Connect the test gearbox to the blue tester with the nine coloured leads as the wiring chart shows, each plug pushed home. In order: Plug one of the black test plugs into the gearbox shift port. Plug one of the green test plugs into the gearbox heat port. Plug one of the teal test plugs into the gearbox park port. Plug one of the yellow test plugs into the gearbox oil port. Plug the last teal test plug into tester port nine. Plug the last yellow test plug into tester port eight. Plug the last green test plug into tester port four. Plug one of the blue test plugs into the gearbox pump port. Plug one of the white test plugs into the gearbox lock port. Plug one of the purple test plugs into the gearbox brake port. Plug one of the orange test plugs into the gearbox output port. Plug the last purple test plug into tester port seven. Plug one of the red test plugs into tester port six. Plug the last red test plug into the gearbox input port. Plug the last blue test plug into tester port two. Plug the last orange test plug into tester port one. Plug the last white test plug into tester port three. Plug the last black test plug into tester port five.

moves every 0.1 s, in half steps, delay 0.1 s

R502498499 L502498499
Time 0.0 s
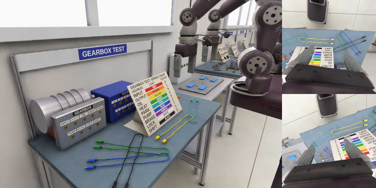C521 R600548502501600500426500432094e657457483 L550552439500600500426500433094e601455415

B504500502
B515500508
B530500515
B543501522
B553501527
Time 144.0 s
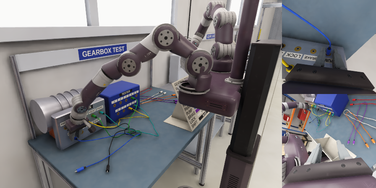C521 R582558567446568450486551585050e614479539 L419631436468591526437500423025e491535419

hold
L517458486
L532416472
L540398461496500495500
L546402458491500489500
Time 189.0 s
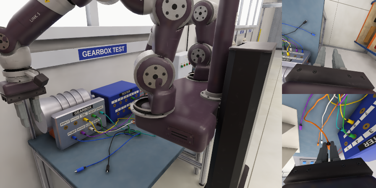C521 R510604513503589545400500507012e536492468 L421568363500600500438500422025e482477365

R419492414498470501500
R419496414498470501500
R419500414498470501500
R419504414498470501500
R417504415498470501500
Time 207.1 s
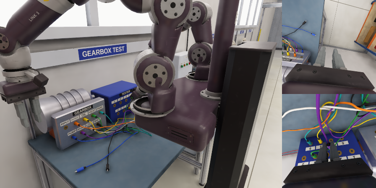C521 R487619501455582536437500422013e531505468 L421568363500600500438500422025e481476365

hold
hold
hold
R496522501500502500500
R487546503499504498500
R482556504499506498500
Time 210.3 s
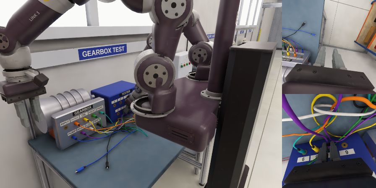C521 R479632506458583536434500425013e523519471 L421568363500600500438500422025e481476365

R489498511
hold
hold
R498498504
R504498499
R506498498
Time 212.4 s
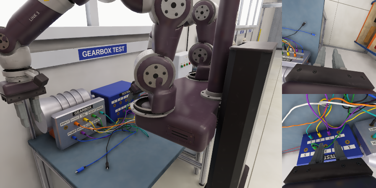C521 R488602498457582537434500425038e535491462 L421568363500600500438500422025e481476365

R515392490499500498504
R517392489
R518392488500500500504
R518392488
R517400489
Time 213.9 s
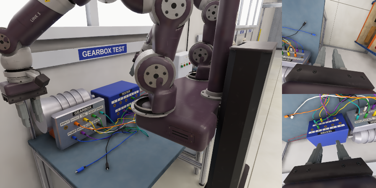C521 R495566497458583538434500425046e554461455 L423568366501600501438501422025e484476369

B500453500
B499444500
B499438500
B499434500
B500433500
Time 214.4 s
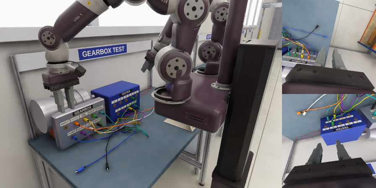C521 R514566521457583537434500425046e573461478 L443567390500600500438500422025e503476391

B500434501
B500438501
B499444500
B499453500
B500464500
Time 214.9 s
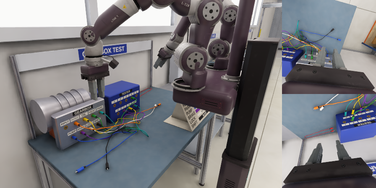C521 R534566545457583537434499425046e592461501 L462567414500600500438500422025e522476415

B500475500
B500488500
hold
hold
hold
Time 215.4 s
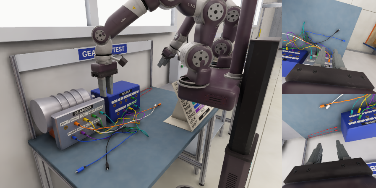C521 R537566549457583537434500425046e596461507 L466568418500600500438500422025e526476420

hold
hold
hold
hold
hold
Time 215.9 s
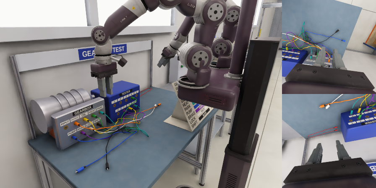C521 R537566550457583537434500425046e596461507 L466568419500600500438500422025e526476420

R475530510501490502500
R452560523502480503500
R451570528502476503500e469580529
R459560525502478503500e448544546 Le500500500
R455562520501478504500
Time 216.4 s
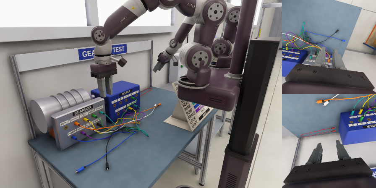C521 R529576554452581533443501418046e592473510 L466568418500600500438500422025e526476420

R448572521501476504500
R444574526501474504500
R444576529501474504500
R444578529502474506500
R445576528502474506500
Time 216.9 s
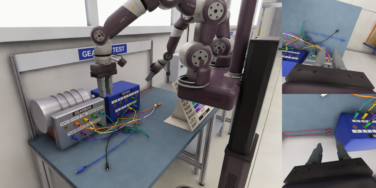C521 R513598562443580521465500406046e571491529 L466568418500600500438500422025e526476420

R445576528502472506500
R445576528502474506500
R445578528501474504500
R444576529501474504500
R444576529502474506500
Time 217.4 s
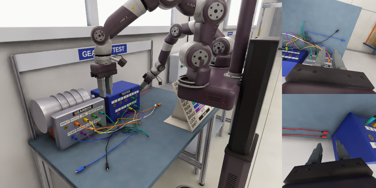C521 R499617568438578508487499401046e562509540 L466568418500600500438500422025e526476420

R445574528502474506500
R453566524501478504500
R476538514502488503500
R494512505
R500498500501500502500
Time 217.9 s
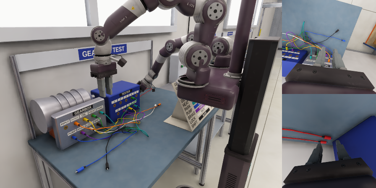C521 R488632574435576497504500400046e557532547 L466568419500600500438500422025e526476420

R502498499
hold
hold
hold
hold
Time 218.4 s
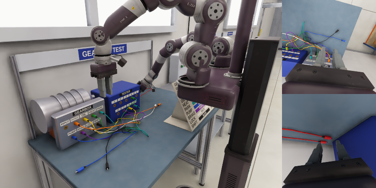C521 R488632574435576497504500400046e557533548 L466568418500600500438500422025e526476420

R474510503500502500500
R450524504500506500500
R460534504
R484534502
R500526500
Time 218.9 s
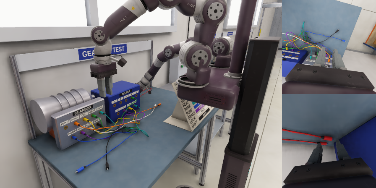C521 R480639575435576499502500400046e554544545 L465568418500600500438500422025e526476420

R506516498
R513506494
R523502487
R528498483
R526498482
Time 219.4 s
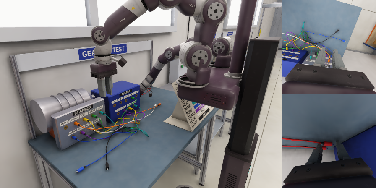C521 R484641573434576499501500400046e555543545 L466568418500600500438500422025e526476420

R519498488
hold
hold
hold
R503498498
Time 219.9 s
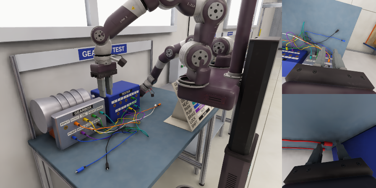C521 R486641571435576499501500400046e556542545 L466568418500600500438500422025e526476420

hold
hold
hold
hold
R508500497500486500500
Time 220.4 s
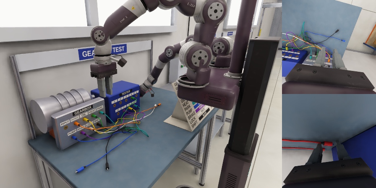C521 R486641571435576499501500400046e556542545 L466568418500600500438500422025e526476420

R513500494500472497500
R518500494502466496500
R521498494502466496497
R519498492501466494500
R519498492501466494500
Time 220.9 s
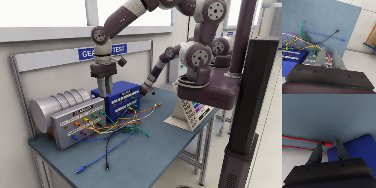C521 R489641570440578482529501404043e557544549 L466568418500600500438500422025e526476420

R519500492501466494500
R519500492502468496500
R515500496500478497500
hold
hold
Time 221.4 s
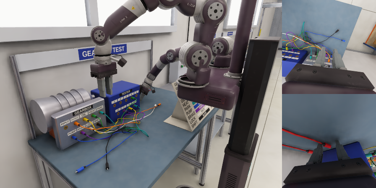C521 R493642569448580470550500413043e559548550 L466568418500600500438500422025e526476420

R502496499500500500460
R502496499500500500460
R502498499501500502460
R504500499501502502485
hold
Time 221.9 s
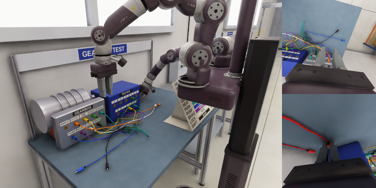C521 R493641569447580470549500413012e559548550 L466568418500600500438500422025e526476420

hold
R513502490
R522502483500500497510
R520502484500500497509
hold
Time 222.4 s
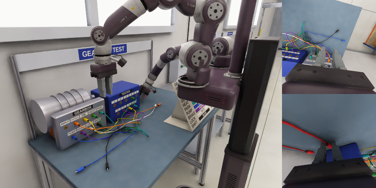C521 R495642567448580471549500413021e559544551 L466568419500600500438500422025e526476420

hold
R502496499500498500500
R500498497502492496500
R498500497504488492500
R498502494505490491500
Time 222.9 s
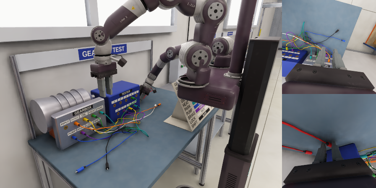C521 R495642566452582469553500415021e558545550 L466568418500600500438500422025e526476420

R498500497505492493500
R500498497
hold
hold
R502498499500500500479
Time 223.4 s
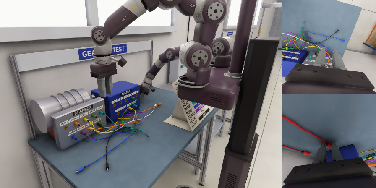C521 R495642566455584469556500417021e557545549 L466568418500600500438500422025e526476420

hold
hold
hold
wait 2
R521458491500508500500
R544422481501518502500
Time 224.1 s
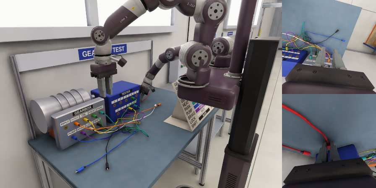C521 R495642566455584469556500417012e557545549 L466568418500600500438500422025e526476420

R564414465500524500500
R575432446497526500500
R574444432497530500500
R566454420499532498500
R547458412499534498500
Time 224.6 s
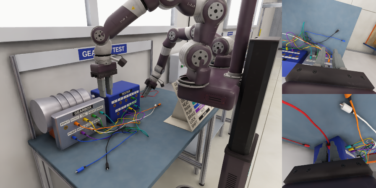C521 R511623554448583482533501406012e561509544 L466568418500600500438500422025e526476420

R527460408499538498500
R504462405499538498500
R490464403499538498500
R477468403498538501500
R467474404498538501500
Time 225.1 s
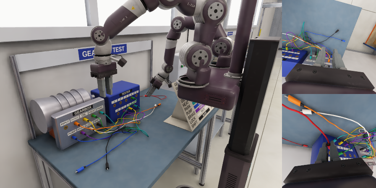C521 R514614532446584499503501400012e560498525 L466568418500600500438500422025e526476420

R459482405500538500500
R450490407500538500500
R441500412498538501500
R434508417498538501500
R427516427498538501500
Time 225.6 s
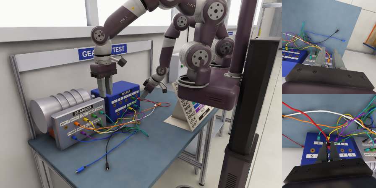C521 R500611506449584519466501406012e551498492 L466568418500600500438500422025e526476420

R424524435498538501500
R420530441498536501500
R425530450498532501500
R452518469498520501500
R483506491
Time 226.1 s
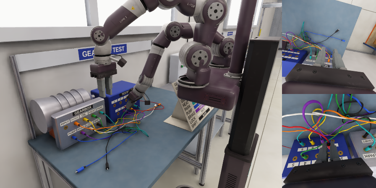C521 R481618491457584533440501420012e540509479 L465568418500600500438500422025e526476420

hold
hold
hold
hold
hold
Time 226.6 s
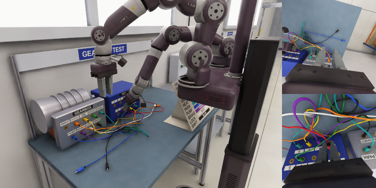C521 R479619489457584533438500421012e539511478 L466568418500600500438500422025e526476420

R503498500
R503500500
R497520505501502502500
R490542513501504502500
R485556517500504500500
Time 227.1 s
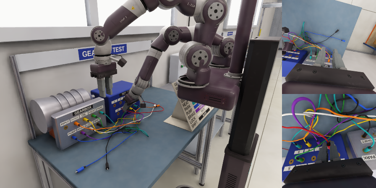C521 R478622490458584534437500422012e538516478 L466568418500600500438500422025e526476420

R484552515
R484534515
R486514514
R489502511
R493500511
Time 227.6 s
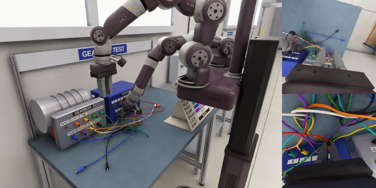C521 R473632494459584535436500423012e536526481 L466568418500600500438500422025e526476420

R492498509
R492498509
R495498507501502502500
hold
hold
